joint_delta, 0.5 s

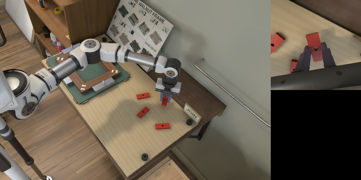R joints -20 91 90 74 89 90 85, 830 -184 64, 0 0 -100, 65 -76 0, 25. Torso joints 688. Base. Camera 260 -658 1028, 39 49 -78, 82 -58 5

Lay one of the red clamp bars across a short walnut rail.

R476519486530484518468491
